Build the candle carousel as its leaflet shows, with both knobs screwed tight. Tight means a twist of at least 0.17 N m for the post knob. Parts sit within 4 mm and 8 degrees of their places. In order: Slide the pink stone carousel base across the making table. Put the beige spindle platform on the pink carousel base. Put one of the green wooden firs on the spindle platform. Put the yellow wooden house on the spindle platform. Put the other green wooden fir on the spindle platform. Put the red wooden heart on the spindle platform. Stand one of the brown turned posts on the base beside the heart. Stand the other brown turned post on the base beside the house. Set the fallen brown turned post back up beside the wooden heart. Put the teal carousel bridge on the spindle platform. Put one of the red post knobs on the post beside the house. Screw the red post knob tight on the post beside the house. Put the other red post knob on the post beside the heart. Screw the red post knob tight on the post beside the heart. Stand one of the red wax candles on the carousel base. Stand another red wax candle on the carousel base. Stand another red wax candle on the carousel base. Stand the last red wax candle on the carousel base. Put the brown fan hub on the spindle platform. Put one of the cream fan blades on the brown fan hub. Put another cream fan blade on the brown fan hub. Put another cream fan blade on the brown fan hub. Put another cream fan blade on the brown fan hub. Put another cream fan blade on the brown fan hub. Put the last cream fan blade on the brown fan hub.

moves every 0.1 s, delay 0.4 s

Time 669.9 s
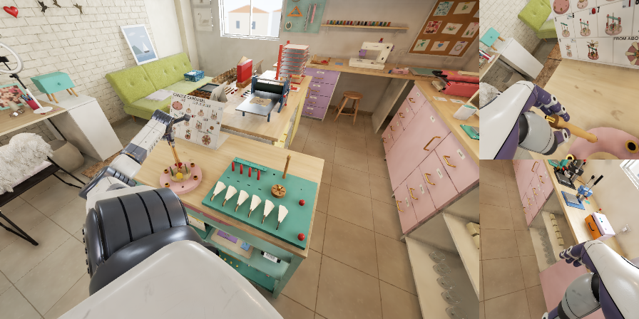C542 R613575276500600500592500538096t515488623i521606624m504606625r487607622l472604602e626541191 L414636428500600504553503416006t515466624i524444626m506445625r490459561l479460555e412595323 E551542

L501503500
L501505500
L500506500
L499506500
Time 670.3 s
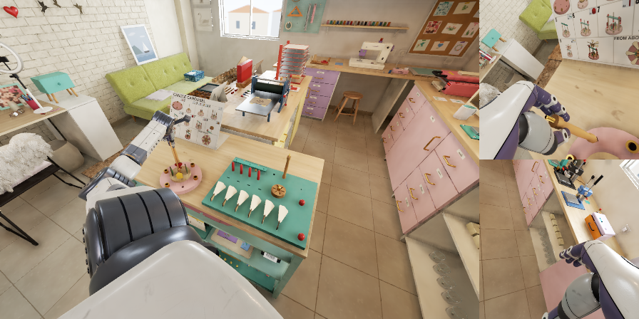C542 R613575276500600500592500538096t515488623i521606624m504606625r487607622l472604602e626541191 L414636428499600505553504416006t515466624i524444626m506445625r490459561l479460555e412596323 E551542

L499506500
L500507500
L500499500
hold
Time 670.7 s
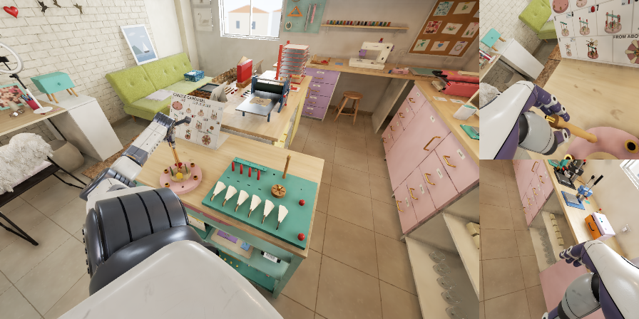C542 R613575276500600500592500538096t515488623i521606624m504606625r487607622l472604602e626541191 L414638428499600505553504416006t515466624i524444626m506445625r490459561l479460555e413596322 E551542

hold
hold
hold
hold
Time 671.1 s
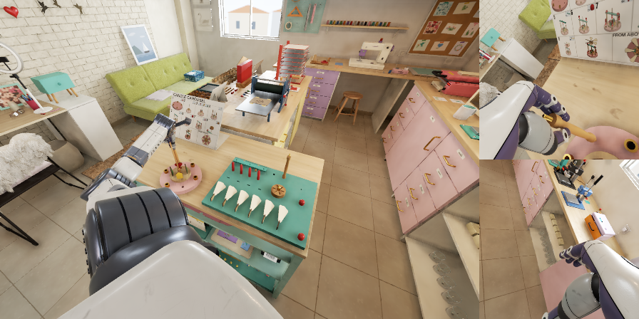C542 R613575276500600500592500538096t515488623i521606624m504606625r487607622l472604602e626541191 L414639428499600505553504416006t515465624i524444626m506445625r490459561l479460555e413597322 E551542

L500501500
L500503501
L500504500
L499505500
L499505500
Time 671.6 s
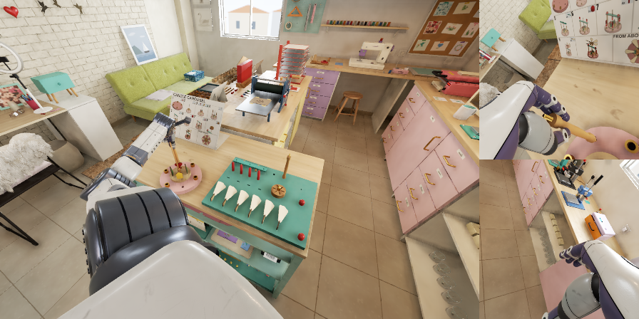C542 R613575276500600500592500538096t515488623i521606624m504606625r487607622l472604602e626541191 L414638428499600505553504416006t515465624i524444626m506445625r490459561l479460555e413597323 E551542

L499506500
L499506500t500496499m500502498r500499500
Lm500503498r500499499l500500499
L500503500t500494499i499504499
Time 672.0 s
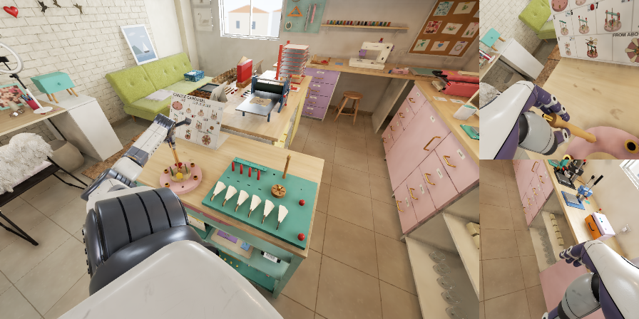C542 R613575276500600500592500538096t515488623i521606624m504606625r487607622l472604602e626541191 L414640428499600505553505416006t515465624i524444626m506445625r490459561l479460555e413597323 E551542

Lt501492498i499505499m500503499r500499498l500499498
Lr500499497l500499498
L500502500t501494498i499504498r500500498
Lt500498499i500501499m500501499r500501500l500501500
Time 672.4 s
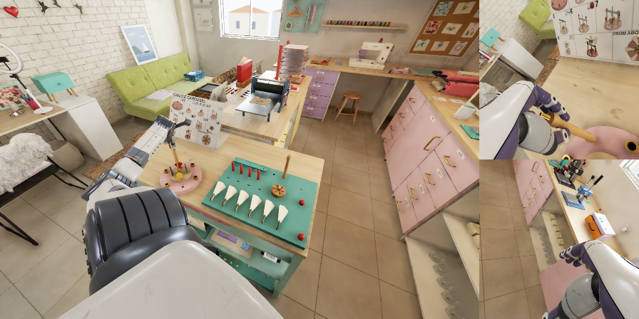C542 R613575276500600500592500538096t515488623i521606624m504606625r487607622l472604602e626541191 L413641428499600505553505416006t515465624i524444626m506445624r490459560l479460555e413597322 E551542

Lt500501500i500499500m500499500r500500502l500501501
Lt500503500i500497500m500497500r500500502
Lt500505500i500495500m500495500
Lt500514500i500485500m500484501r500500502l500500502
Lt500513500i499483499m500483501r500502503
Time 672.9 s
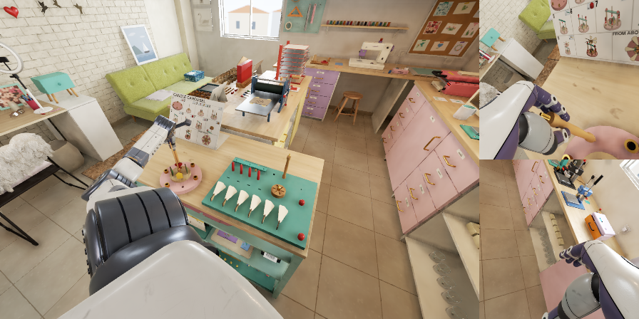C542 R613575276500600500592500538096t515488623i521606624m504606625r487607622l472604602e626541192 L414641428499600505553505416006t515466624i524444626m506446624r490458558l478459553e413597323 E551542

Li499488499m500487501r500502504
Ll500500502
Lr500500502
Lr500500502
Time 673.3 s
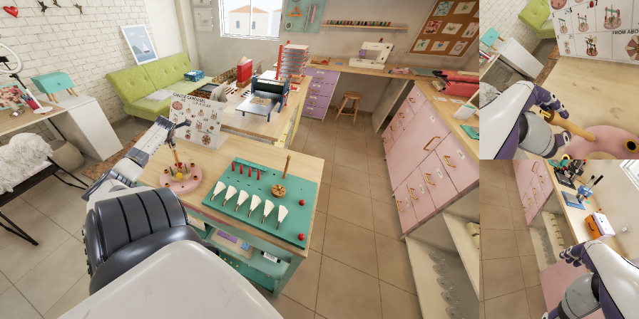C542 R613575276500600500592500538096t515488623i521606624m504606625r487607622l472604602e626541191 L414642428499600505553504416020t515472624i525436626m506438624r490458560l478460554e413598322 E551542

Ll501500502
L500499500l501501503
L500489500
L501477500
L507473503500504500500
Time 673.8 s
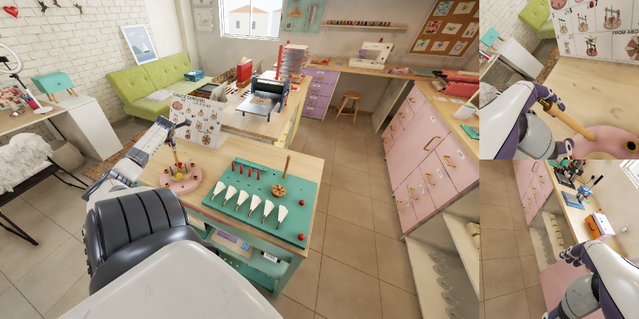C542 R613575276500600500592500538096t515488623i521606624m504606625r487607622l472604602e626541191 L414642428499600505553504416042t515482624i524424625m507425625r490460565l478460557e413598322 E551542

L515479506499508500500
L530485508499513500500
L544489507499516500500e503490511
L558492504498517500500
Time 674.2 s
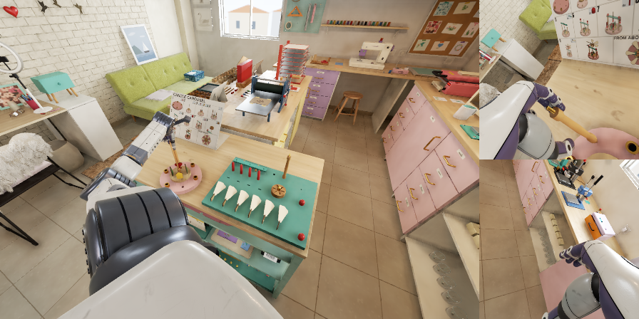C542 R613575276500600500592500538096t515488623i521606624m504606625r487607622l472604602e626541191 L414636428499600505553505415042t515482624i524424625m506425625r490460566l479461560e413596323 E551542

L567493501498517500500
L573495497499515499500
L573496494499513499500
L572496492499512500500e513489518
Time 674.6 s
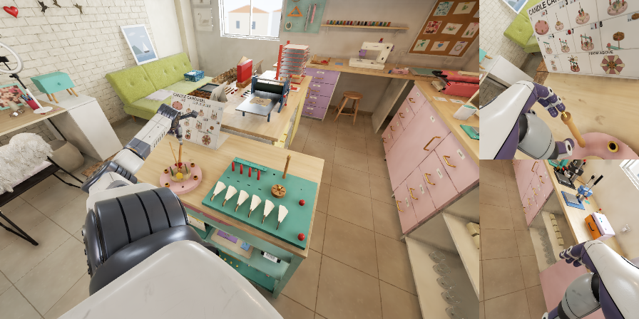C542 R613575276500600500592500538096t515488623i521606624m504606625r487607622l472604602e626541191 L427630431500600504537503407042t515482624i524424625m506425625r490460566l479461560e413593326 E551542

L571496491499512500500
L569497489499511499500
L569497488499510499500
L568498486499510499500
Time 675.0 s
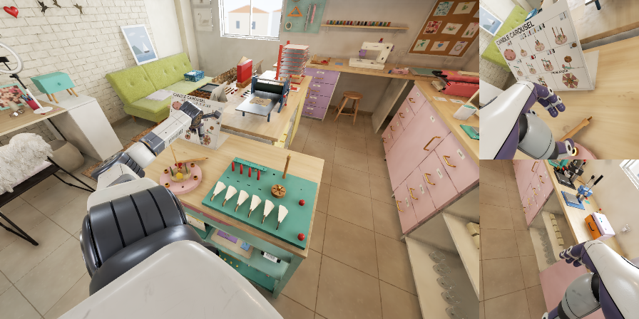C542 R613575276500600500592500538096t515488623i521606624m504606625r487607622l472604602e626541192 L456628429500600502517502401042t515482624i524424625m506425625r490460566l479461560e417590332 E551542

L568498485499509500500
L571499484499508500500
L571498485500506500500
L570499484500504499500
